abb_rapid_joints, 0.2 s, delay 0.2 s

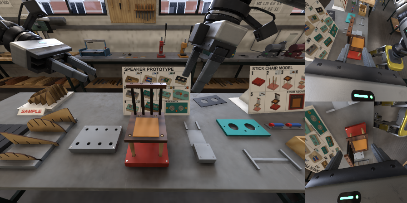R joints 122 40 -87 98 125 -94 -24, 388 -105 1178, 1 27 -96, -100 1 0, 88. L joints 99 67 -73 99 -36 78 -51, 409 187 1185, 0 -85 -53, -100 0 0, 40. Torso joints 395. Base. Head 0 35. Camera 128 0 1286, 82 0 -57, 0 -100 0
T_ROB_R: MoveAbsJ [122.1,39.6,-87.0,98.5,125.4,-94.3,-23.6], vmax, fine, tool0;
T_ROB_R: g_MoveTo 88.2;
T_ROB_L: MoveAbsJ [98.6,67.4,-72.7,98.6,-36.1,78.0,-51.0], vmax, fine, tool0;
T_ROB_L: g_MoveTo 39.9;
Set_torso [395.3];
Set_base [0.0,0.0,0.0];
Set_head [0.0,35.0];

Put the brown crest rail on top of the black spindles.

T_ROB_R: MoveAbsJ [119.6,52.5,-83.5,105.1,128.1,-93.2,-27.2], vmax, fine, tool0;
T_ROB_L: MoveAbsJ [98.7,67.4,-72.7,98.6,-36.1,78.0,-50.9], vmax, fine, tool0;
Set_base [-0.1,0.0,0.0];
